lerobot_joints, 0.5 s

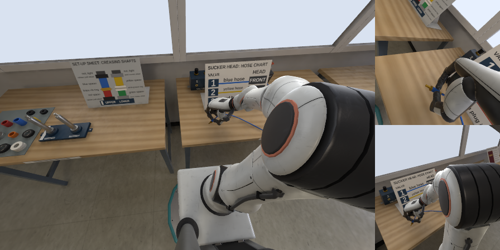R joints 25 -8 139 38 46 -107, 445 -54 900, -3 -2 -100, 84 54 -4, 0, tips 26 53 154, 27 80 156, 9 64 89, -15 61 80, -31 60 72. Torso joints 463. Base. Camera 11 149 1518, 56 -5 -83, -10 -100 0
{"j1.pos": 25.4, "j2.pos": -7.6, "j3.pos": 139.3, "j4.pos": 37.5, "j5.pos": 46.1, "j6.pos": -107.0, "grip.pos": 0, "thumb_x.pos": 25.7, "thumb_y.pos": 53.3, "thumb_z.pos": 153.6, "index_x.pos": 27.2, "index_y.pos": 80.3, "index_z.pos": 155.9, "middle_x.pos": 9.3, "middle_y.pos": 63.7, "middle_z.pos": 89.4, "ring_x.pos": -14.8, "ring_y.pos": 60.9, "ring_z.pos": 79.7, "little_x.pos": -31.4, "little_y.pos": 59.6, "little_z.pos": 72.3, "t1.pos": 463.2, "forward.pos": 0.0, "left.pos": 0.0, "turn_left.pos": 0.0}

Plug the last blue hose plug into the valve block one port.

{"j1.pos": 11.6, "j2.pos": -9.9, "j3.pos": 139.3, "j4.pos": 31.5, "j5.pos": 28.2, "j6.pos": -69.2, "grip.pos": 0, "thumb_x.pos": 27.9, "thumb_y.pos": 67.5, "thumb_z.pos": 146.5, "index_x.pos": 29.0, "index_y.pos": 66.2, "index_z.pos": 148.0, "middle_x.pos": 9.1, "middle_y.pos": 63.7, "middle_z.pos": 89.6, "ring_x.pos": -15.1, "ring_y.pos": 60.9, "ring_z.pos": 79.8, "little_x.pos": -30.2, "little_y.pos": 58.9, "little_z.pos": 73.2, "t1.pos": 463.2, "forward.pos": -0.1, "left.pos": 0.2, "turn_left.pos": 0.0}
